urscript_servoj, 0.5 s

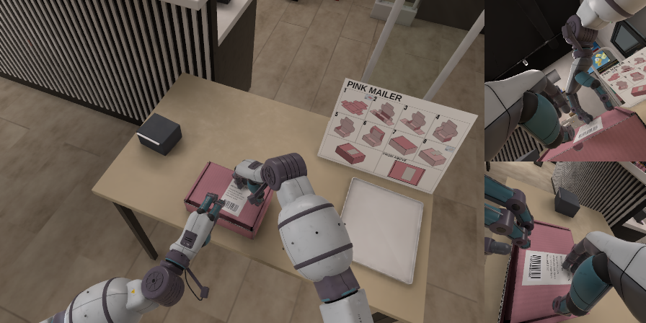R joints 71 33 -56 89 69 -69 -15, 755 -70 103, -4 -6 -100, 51 85 -8, 63, tips 21 16 153, 30 98 155, 6 101 155. L joints 21 17 -42 119 -61 -49 67, 645 -10 131, 85 -1 -53, -53 1 -85, 27, tips 21 -34 153, 30 -82 154, 5 -82 154. Torso joints 528. Base. Camera 290 -219 993, 52 20 -83, 40 -92 3
servoj([1.2358, 0.5791, -0.9844, 1.5558, 1.2052, -1.2073, -0.2647]) # right
rq_move(121) # right
set_thumb([0.021, 0.016, 0.153]) # right
set_index([0.030, 0.098, 0.155]) # right
set_middle([0.006, 0.101, 0.155]) # right
servoj([0.3696, 0.2998, -0.7383, 2.0709, -1.0649, -0.8542, 1.1751]) # left
rq_move(196) # left
set_thumb([0.021, -0.034, 0.153]) # left
set_index([0.030, -0.082, 0.154]) # left
set_middle([0.005, -0.082, 0.154]) # left
set_torso([0.528])
set_base([0.000, 0.000, 0.0000])

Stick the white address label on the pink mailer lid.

servoj([1.2032, 0.6137, -0.9943, 1.6498, 1.1779, -1.2126, -0.2023]) # right
set_middle([0.006, 0.099, 0.155]) # right
servoj([0.4311, 0.5547, -0.5898, 2.2751, -0.5167, -0.9951, 0.9666]) # left
rq_move(113) # left
set_thumb([0.021, -0.014, 0.153]) # left
set_index([0.030, -0.102, 0.154]) # left
set_middle([0.005, -0.102, 0.154]) # left
set_base([0.000, 0.000, 0.0003])
